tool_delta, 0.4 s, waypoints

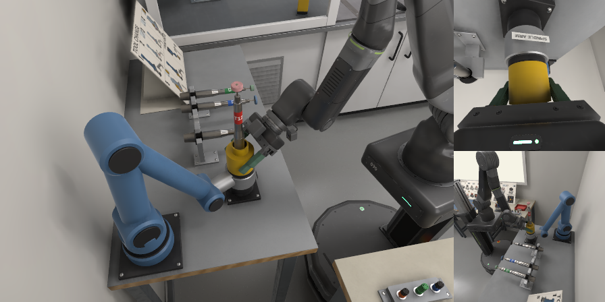R -9 609 516, -74 57 -36, 44 0 -90, 73. Camera 758, -4 75 67, 100 6 0

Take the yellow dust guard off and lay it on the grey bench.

R491501494500500500490
